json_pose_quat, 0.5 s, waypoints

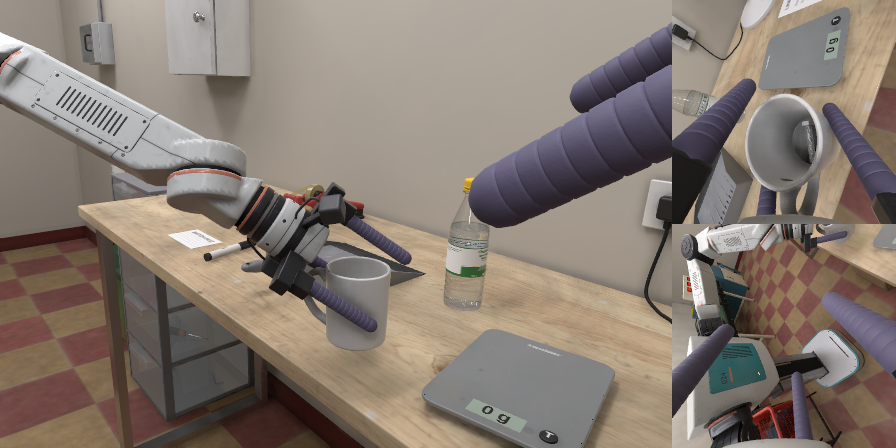R 439 -174 372, -7 82 -57, 98 -6 -21, 116. L 692 125 111, 65 -51 -56, -75 -51 -41, 90. Camera 278 -269 358, 63 72 -28, 76 -65 3
{"right": {"position": [0.439, -0.174, 0.372], "rotation": [0.378, -0.677, -0.572, -0.267], "gripper": 0.116}, "left": {"position": [0.692, 0.125, 0.111], "rotation": [0.032, 0.734, -0.492, 0.467], "gripper": 0.090}}

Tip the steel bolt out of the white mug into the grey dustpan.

{"right": {"rotation": [0.377, -0.677, -0.573, -0.268]}, "left": {"position": [0.693, 0.125, 0.139], "rotation": [0.031, 0.734, -0.493, 0.466], "gripper": 0.068}}
